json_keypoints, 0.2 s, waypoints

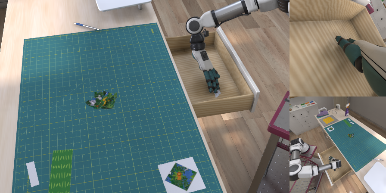R 203 -617 780, 18 -17 -97, 35 93 -10, 30, tips 57 103 74, 27 143 97, 4 153 102, -18 145 98. Camera 1279 -161 1832, -58 -40 -71, -56 83 -2
{"arm": {"points": [181.1, -596.5, 896.5, 194.4, -640.0, 782.6, 211.7, -593.3, 777.8], "thumb": [57.2, 103.3, 74.4], "index": [26.6, 143.2, 97.0], "middle": [3.9, 153.4, 101.7], "ring": [-18.1, 144.6, 97.9]}}

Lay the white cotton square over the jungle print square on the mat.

{"arm": {"points": [179.1, -600.2, 886.5, 192.2, -643.8, 772.7, 209.4, -597.2, 767.8], "thumb": [55.7, 103.8, 74.4], "index": [26.6, 143.4, 96.9], "middle": [4.8, 153.9, 102.2], "ring": [-18.0, 144.8, 97.8]}}
